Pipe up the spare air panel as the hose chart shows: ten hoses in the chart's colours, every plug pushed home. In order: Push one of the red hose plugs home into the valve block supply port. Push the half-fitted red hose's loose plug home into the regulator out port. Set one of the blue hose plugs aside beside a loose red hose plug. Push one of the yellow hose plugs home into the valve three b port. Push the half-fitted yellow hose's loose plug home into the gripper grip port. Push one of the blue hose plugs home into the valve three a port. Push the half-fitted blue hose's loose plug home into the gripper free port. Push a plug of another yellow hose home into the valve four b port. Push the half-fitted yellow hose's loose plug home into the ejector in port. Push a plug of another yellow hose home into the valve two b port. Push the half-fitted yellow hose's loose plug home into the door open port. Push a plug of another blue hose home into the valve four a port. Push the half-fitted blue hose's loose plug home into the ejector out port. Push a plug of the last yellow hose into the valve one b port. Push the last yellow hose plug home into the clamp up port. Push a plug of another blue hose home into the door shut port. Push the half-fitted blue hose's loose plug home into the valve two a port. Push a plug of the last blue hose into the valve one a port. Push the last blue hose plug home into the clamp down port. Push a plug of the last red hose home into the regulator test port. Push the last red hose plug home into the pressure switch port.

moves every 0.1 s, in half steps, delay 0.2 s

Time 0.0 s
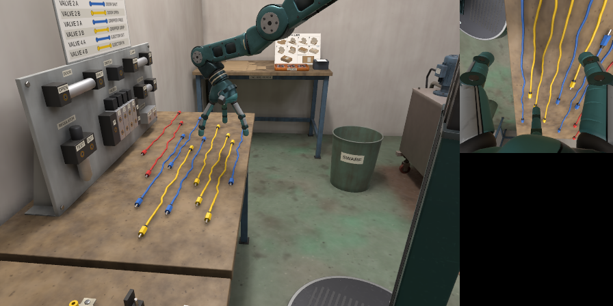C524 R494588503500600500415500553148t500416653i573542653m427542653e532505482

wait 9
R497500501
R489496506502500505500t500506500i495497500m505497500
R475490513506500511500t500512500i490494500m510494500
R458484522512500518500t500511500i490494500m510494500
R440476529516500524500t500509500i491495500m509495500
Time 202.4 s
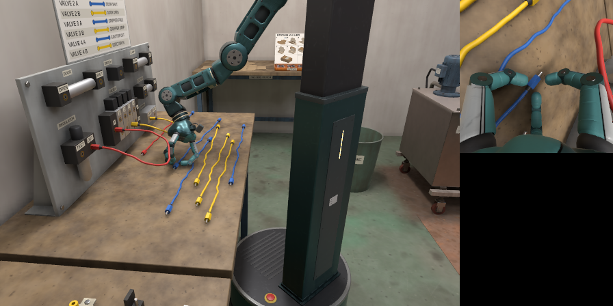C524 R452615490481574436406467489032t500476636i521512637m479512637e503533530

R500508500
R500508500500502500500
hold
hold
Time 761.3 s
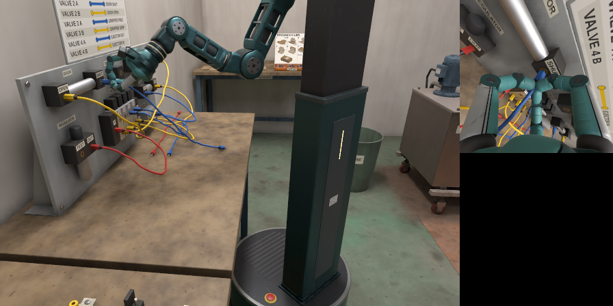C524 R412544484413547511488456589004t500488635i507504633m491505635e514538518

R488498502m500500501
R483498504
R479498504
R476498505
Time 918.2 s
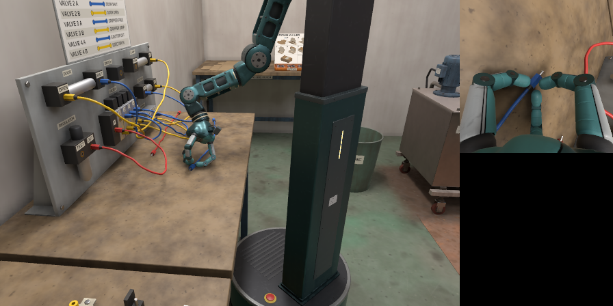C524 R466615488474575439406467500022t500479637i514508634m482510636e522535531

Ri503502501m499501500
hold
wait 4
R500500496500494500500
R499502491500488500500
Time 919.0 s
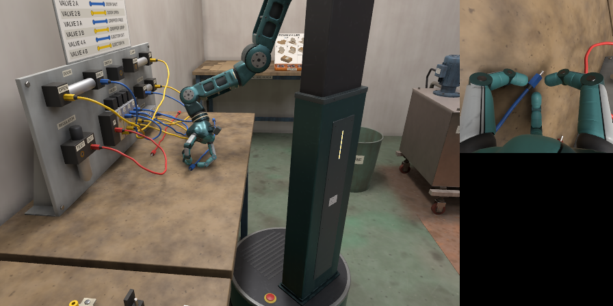C524 R466616488474575439406467500032t500476637i521512636m479512636e522535531

R499504493500490500500
R499506497
R501508498
hold
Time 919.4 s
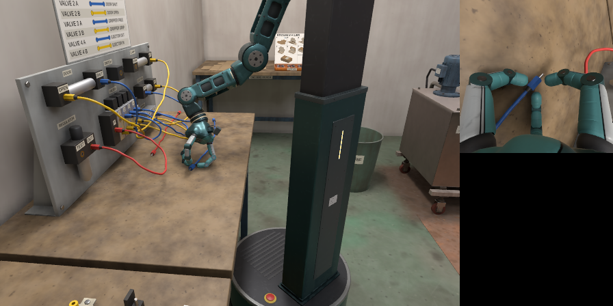C524 R466616486477575438406467495032t500476637i521512636m479512636e520534530

hold
hold
hold
Rt500506500i496498500m504498500
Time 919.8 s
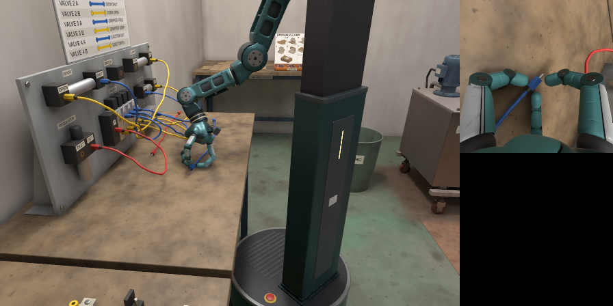C524 R466616486478575438406467494031t500476636i521512636m479512636e519534530

Rt500512500i491495500m509495500
Rt500502499i498499499m502499499
Rt500504497i494496496m506496496
R503506499t500506495i491495493m509495493
Ri490494494m510494495
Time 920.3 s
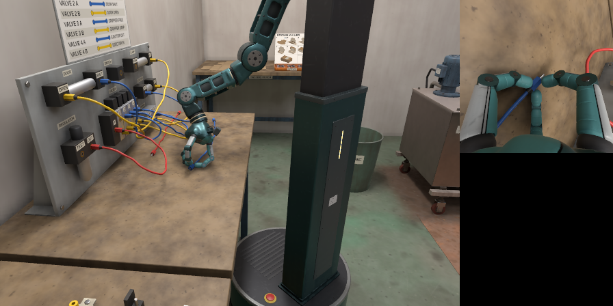C524 R466616486477575438406467494018t500484636i515509636m485509636e519534530

Rt500507497m509495496
Ri497498499
Rt500507496
Ri500500501
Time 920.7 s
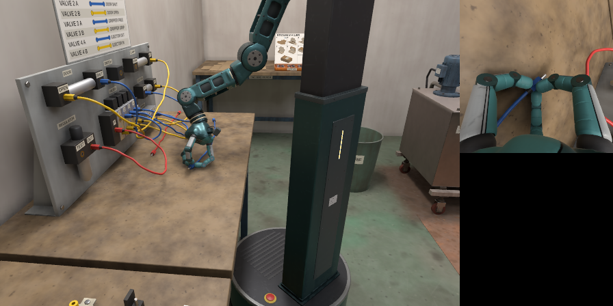C524 R466616486477575438406467494010t500484635i507504630m486508634e519534530

hold
hold
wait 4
R503498499
R503490499
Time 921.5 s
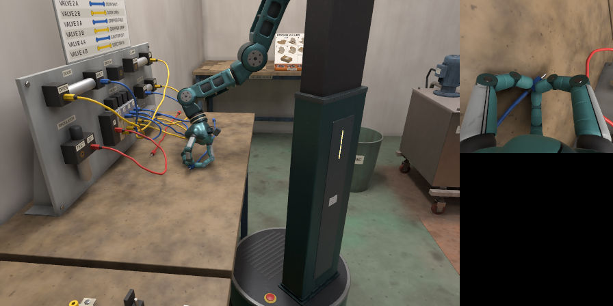C524 R466616486477575438406466494009t500484636i506503630m486508635e519534530

R501478498t500506496i501501501m507496495
R500472500t500503498i504503503m504498498
R502472501i505503503m502498498
R502476501
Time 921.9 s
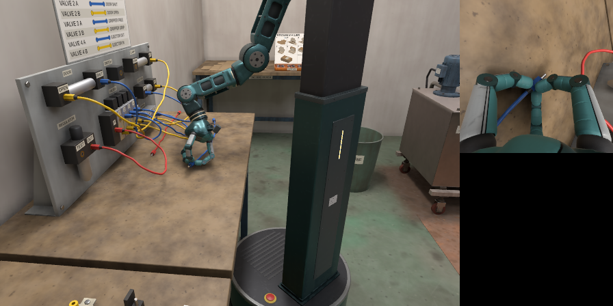C524 R466613486477575438406467494010t500484636i506504631m486508635e521535530

R500486500
Rt500502498m503498498
hold
hold
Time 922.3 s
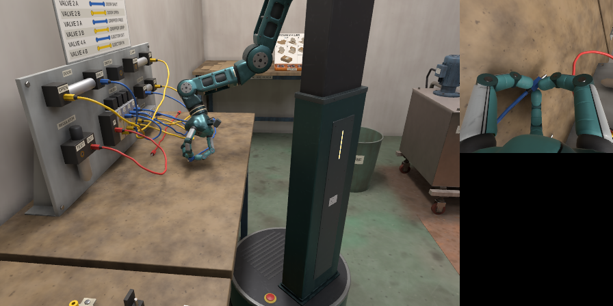C524 R467609486478575438406467494013t500485635i511506633m486508635e524536531

Rt500504499i499499500m504497498
hold
hold
R498492499
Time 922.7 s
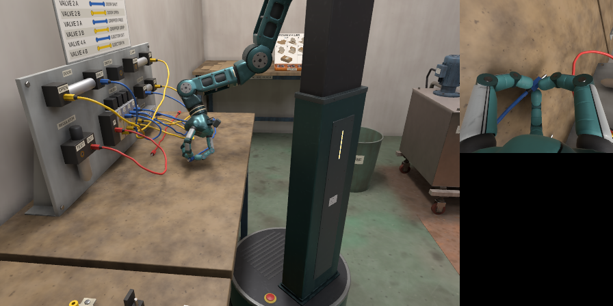C524 R466609486478575438406467494013t500485635i511506633m486508635e523536531

R495484502499504502500
R488474508497514503500
R481466514493522501500
R475462518490528502500
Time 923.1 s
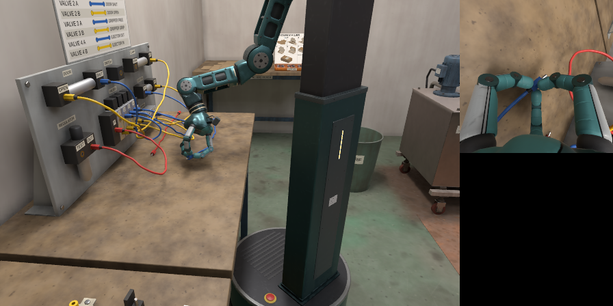C524 R465607487475574438406466497012t500485636i510506633m486508636e524536531

R472460521490532502500
R473460523488534502500
R472460525488534504500
R470460524488534504500
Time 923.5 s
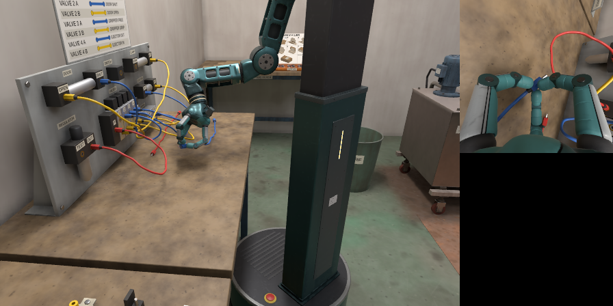C524 R459598491461570440408466520012t500485636i510506633m486508636e529537533

R468460524487534501500
R466460525487534501500
R463460526487534501500
R460458524487534501500
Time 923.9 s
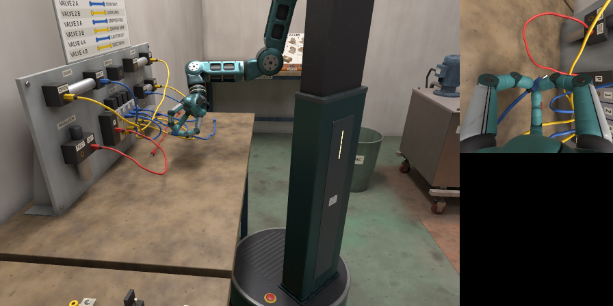C524 R452589496445564446417468546012t500485636i510506633m486508636e534538535

R456458523488532502500
R451460523487532501500
R450462521485532500500
R454466518486532498500
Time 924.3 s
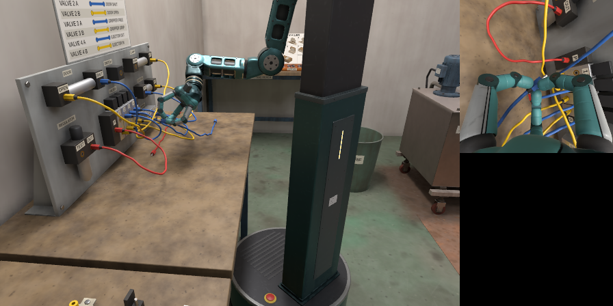C524 R443580502433559456432473568012t500485636i510506633m486508636e536538535

R455470514486532498500m506497496
R459478509484532498500
R464486504484530498500
R466498499484530498500m505497497
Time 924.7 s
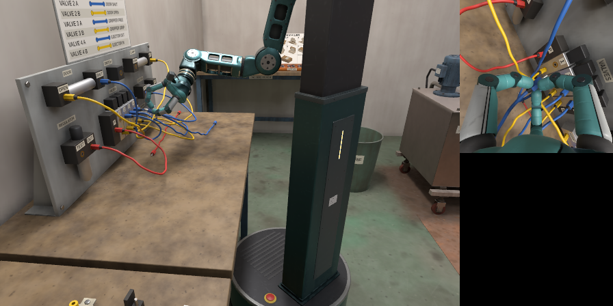C524 R432573506424556467450483585012t500485636i510506633m486508636e533538536

R468510493486528496500
R469518491486526496500m506497496
R466522492488522497500t500504497i499499499m507496495
R464524494493516497500t500505496i497499498m508496494
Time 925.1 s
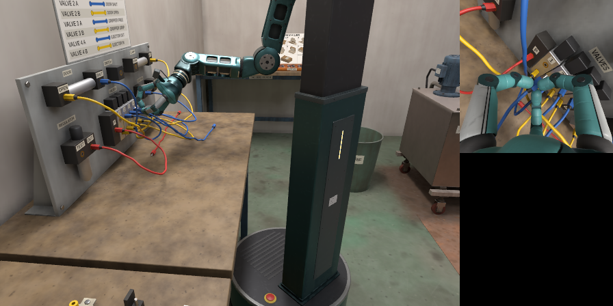C524 R424573505420555477470495595012t500485636i510506633m486508636e532538535

R465520496494510498500t500507496i496497498m510495494
R470514498t500506496i497498499m508495495
R476510501t500507496m510494494
R482504501501500503500t500508495i497498499m511494493
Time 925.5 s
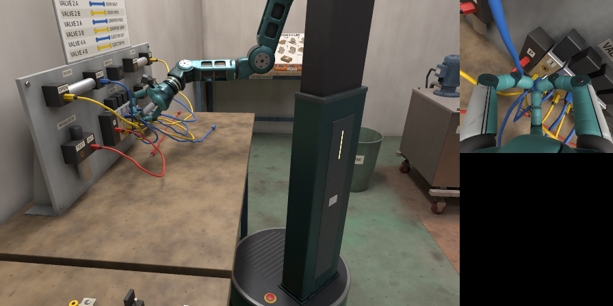C524 R417578504419556483480501598010t500485636i507504631m486508636e527537534

Rt500509495i497498498m512493492
hold
Rt500509494i497499499m513493492
Rt500509494
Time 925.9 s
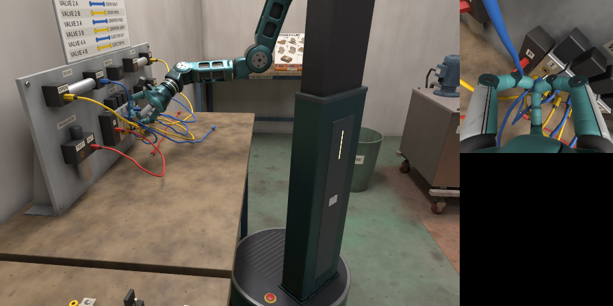C524 R416579504419556484481501598008t500486636i505503630m486508636e524536534

hold
hold
R486506498500496500500
R479514493501494498500t500509495i500500501m512493492
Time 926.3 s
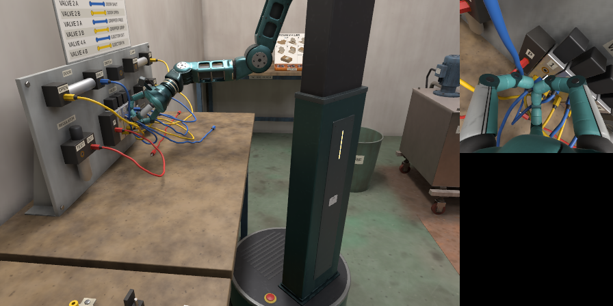C524 R416579504419556484481501598006t500486637i503502629m486508637e524536534

R478512495501494498500t500508495i501500502m512493493
R481506499m511493493
R482502501i501501502m511494494
Rt500507496i502501502m510494494
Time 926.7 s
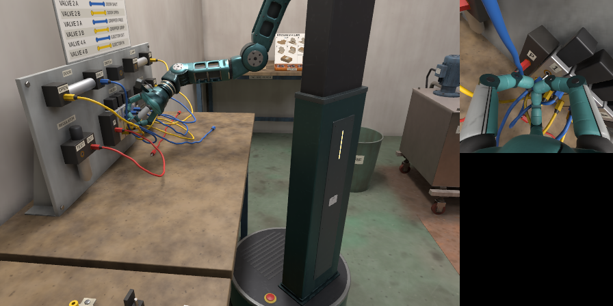C524 R413581503420558482479502598006t500486637i503502630m486508637e520535533

R488500502t500506496i503502503m509495495
Rm508495495
Rt500505497i503502503m507496496
hold
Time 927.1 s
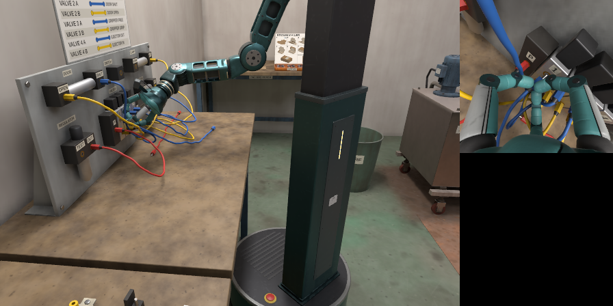C524 R413581503421558482479502598007t500486637i505503631m486508637e519534533

hold
hold
hold
hold
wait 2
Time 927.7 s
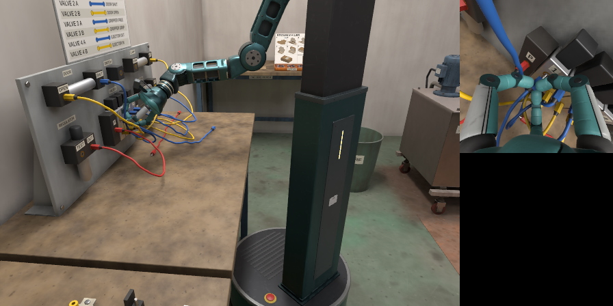C524 R412581503420558482479502598009t500486638i507504633m486508637e519534533

R490504502
R490506502
hold
hold
hold
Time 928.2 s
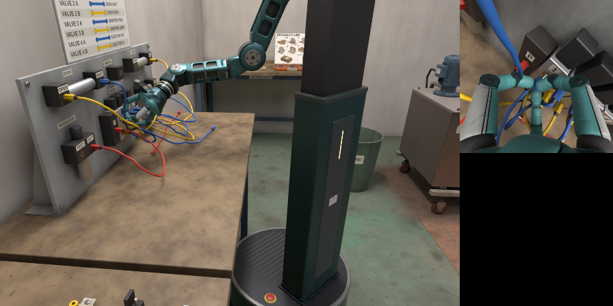C524 R412582503420558482479502598009t500486638i507504633m486508637e518534533

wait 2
R491504501
R491506501
R491506501
hold
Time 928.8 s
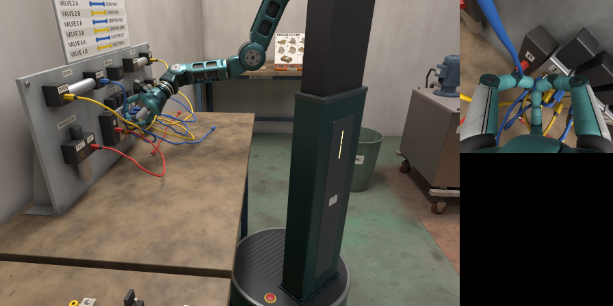C524 R412582503420558482479502598009t500486638i507504633m486508637e518534533

hold
hold
hold
R491506501
hold
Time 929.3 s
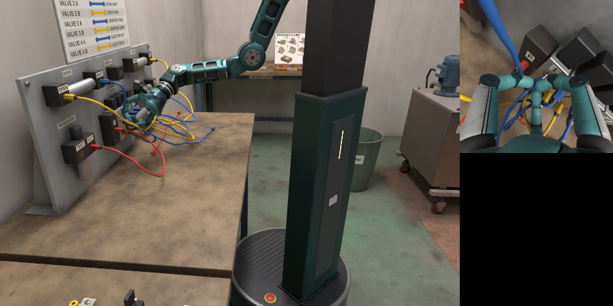C524 R412582503420558482479502598009t500486638i507504633m486508638e518534533

R492506499
hold
hold
hold
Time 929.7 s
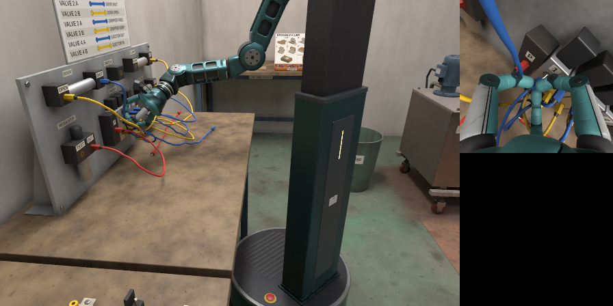C524 R412582503420558482479501598009t500486638i507504633m486508638e518534533

hold
Rt500508495i498499499m510494493
R491506501t500510493i495497497m513493491
R489506500
hold
R491502501
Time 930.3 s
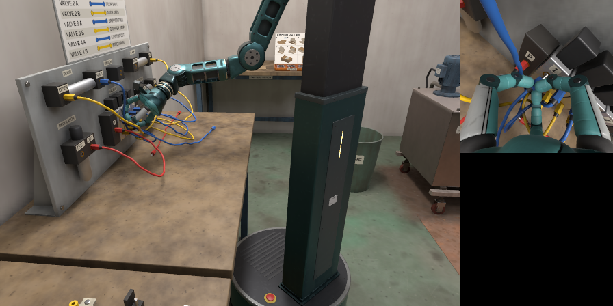C524 R412582503420558482479501598007t500486638i505503631m486508637e518534533

R490498502500500504500
R490494504
R489490506501500507500
R490486509501500507500
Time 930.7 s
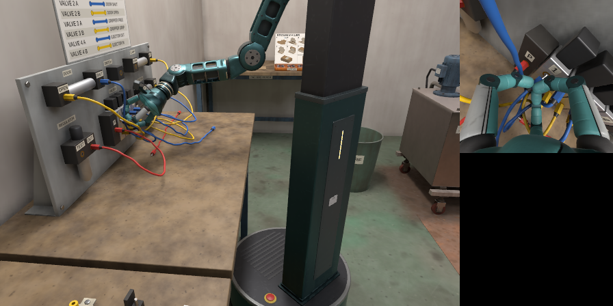C524 R412582503420557483480501598005t500486638i502501630m486508637e518534533

R490484509501502507500
R487484510501502509500
R486490507
R485494505501500507500
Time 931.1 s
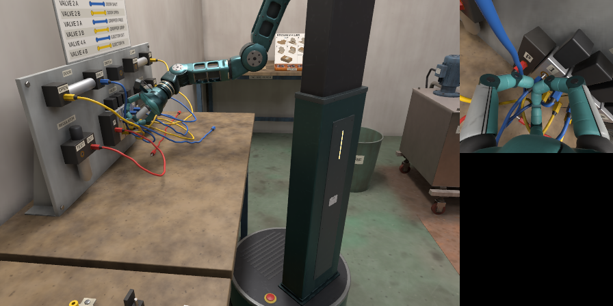C524 R412581504418555484481500598005t500486638i502501630m486508637e520534533

R485492505501500507500
hold
hold
hold
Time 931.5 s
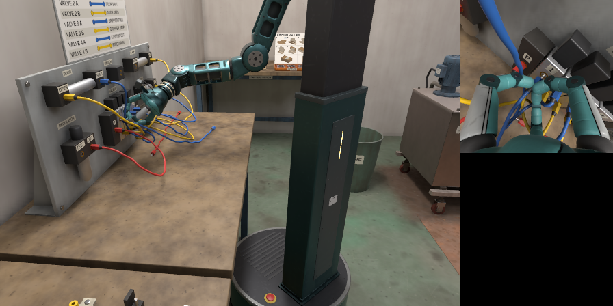C524 R412580504417553484481500598005t500486638i502501630m486508638e521535533

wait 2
R486490507
R485488509
R485486509
hold
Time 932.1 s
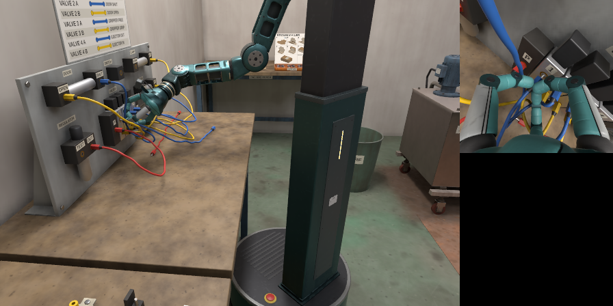C524 R412580504417553484481500598006t500486638i502501630m486508638e521535533

R485486509
hold
hold
hold
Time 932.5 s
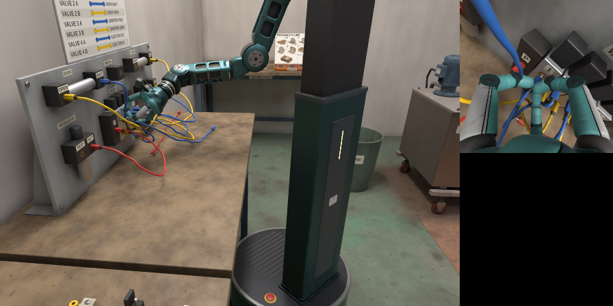C524 R412580504417553484481500598006t500486638i502501630m486508638e521535534

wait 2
R484490506
R484488506
R484488508
R482488508
R481488509
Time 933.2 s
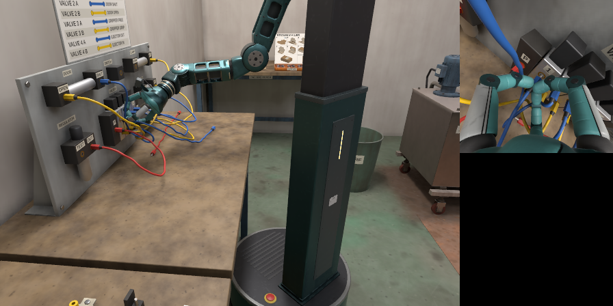C524 R412579504417553484481500598006t500486638i502501630m486508638e521535534

R479488509
hold
R480490507
R480492507
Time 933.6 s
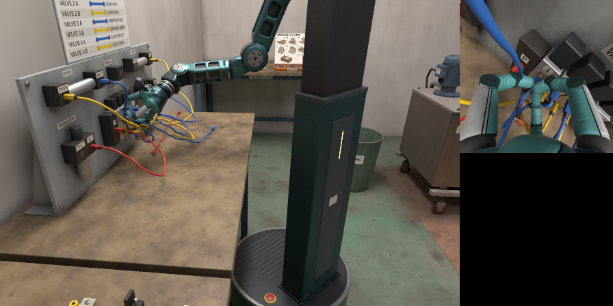C524 R412579504417553484481500598006t500486638i502501630m486508638e520535534

hold
hold
hold
hold
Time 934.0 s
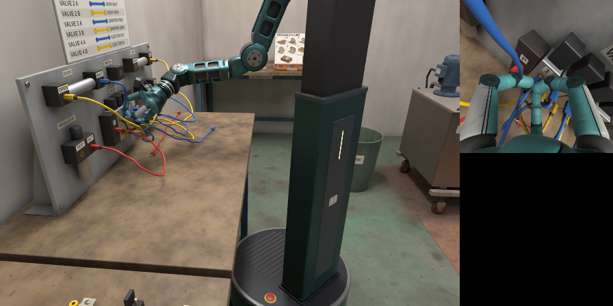C524 R411579505417553484481500598006t500486638i502501630m486508638e520534534

R482490508
hold
R479488509
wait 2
R477490508
hold
R477490508
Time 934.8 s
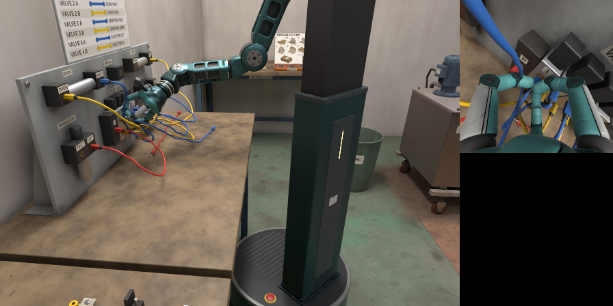C524 R411579505417554484481500598006t500486638i502501630m486508638e520534534

hold
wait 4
R475488509
hold
R476488510
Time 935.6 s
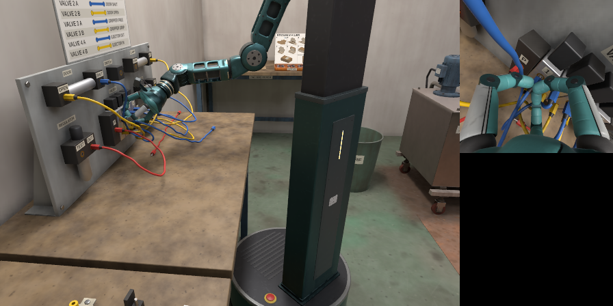C524 R411579505417554484481500598006t500486638i502501629m486508638e519534534

R476486510
hold
R475488509
hold
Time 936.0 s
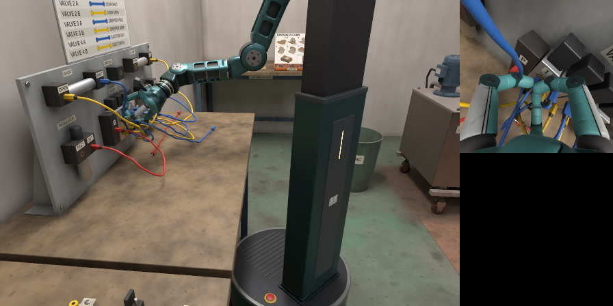C524 R411579505417554484481501598006t500486638i502501629m486508638e519534534

R475488509
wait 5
R480492507t500509494i501501502
R487494505t500504496i506503504m507496495
Rt500498498i511507506m501499498
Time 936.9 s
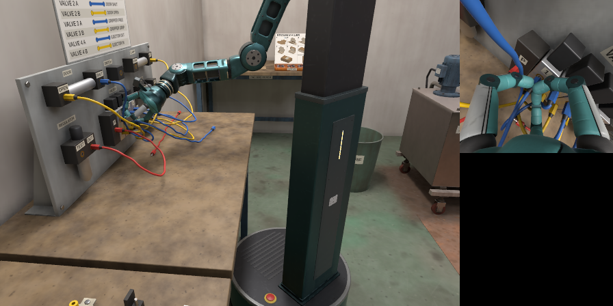C524 R411579505417554484481501598006t500486638i502501629m486508638e519534534

Rt500496499i512507506m499501499
R490494504t500496499i509505504
Rt500497500i508504504m499501500
Rt500498500i507504504
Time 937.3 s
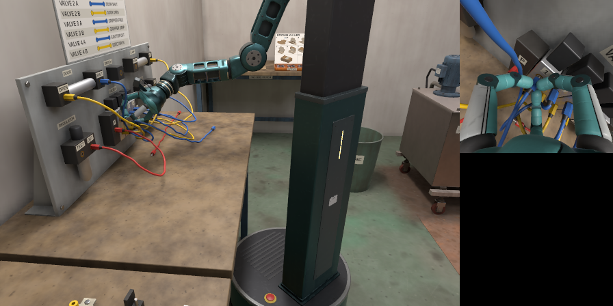C524 R410579505417553484482500598013t500484636i509505633m485509636e519534534

Ri507504503
hold
Ri506503503
hold
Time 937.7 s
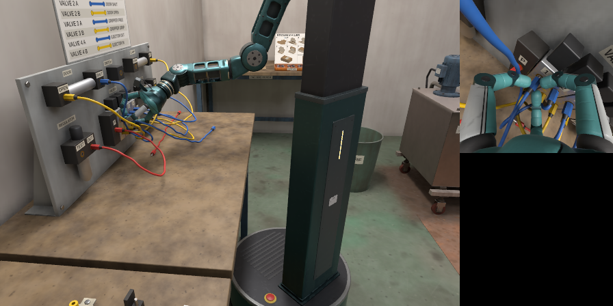C524 R411579505416552485482500598020t500481636i514508635m483510637e520534534

R490496504t500500501m502499500
R491496505i503502502m501499499
R494496504501500503500t500503499i498499499m504498498
R497498503501502507500t500505497i493496496m507496495
R504500502504504512500t500506496i492495495m508495495
R511502500503506514500t500503498i495497497m506497497
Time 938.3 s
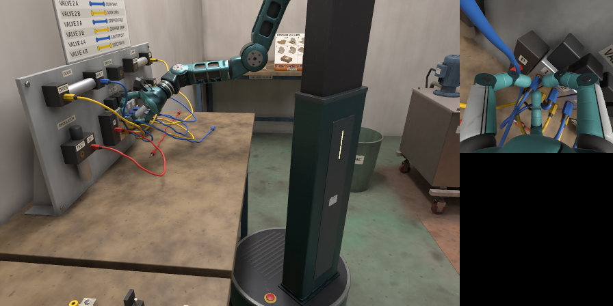C524 R411579505416552485482500598021t500482637i517510636m483510636e520535533

R513504499503506514500t500500501i502501502m501499500
R512504498502504512500t500499501i505503504m499500501
R505504498i504502503
Rt500500501m499501502
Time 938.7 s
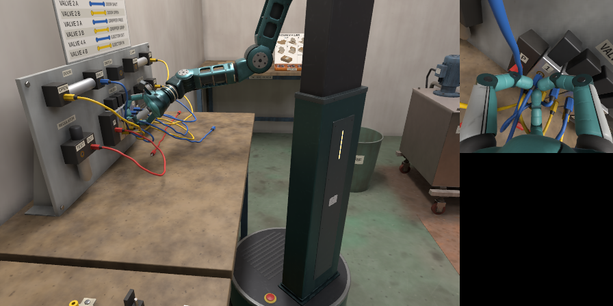C524 R413580505411544490487497599012t500485635i510506633m487508635e525536533

R500502500502500501500
R500502500
hold
Rt500503498i496498498m504498498
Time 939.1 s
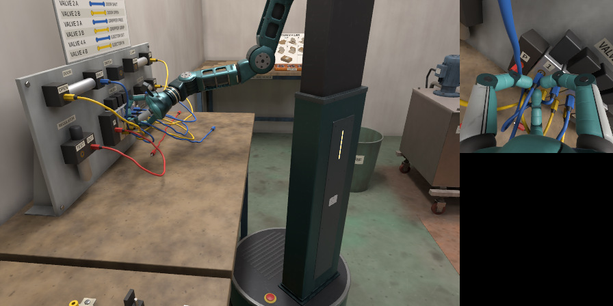C524 R413580504410542491488496599016t500484636i514508636m486508636e527537533

Rt500509494i488493492m511494492
R497500501t500510494i487493491m512493491
Rt500506497i492496496m508495495
R495498502t500505498i499499501m506496496
